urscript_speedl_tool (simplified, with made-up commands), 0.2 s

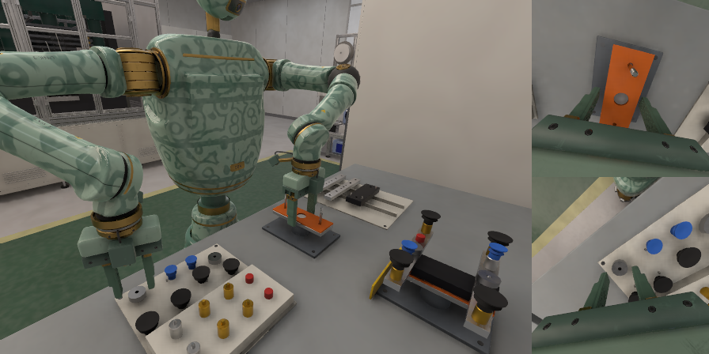R -226 353 344, 0 100 0, 91 0 41, 41. L 99 336 566, 1 100 0, 70 -1 72, 70. Base. Camera 393, 1 38 92, 100 -2 0

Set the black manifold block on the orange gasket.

right: speedl(in_tool([0.000, 0.000, 0.000, 0.00, 0.00, 0.00]), a=5)
right: rq_move(160)
left: speedl(in_tool([0.001, 0.003, -0.006, 0.00, 0.00, 0.00]), a=5)
left: rq_move(93)
set_base([0.000, 0.000, 0.00])
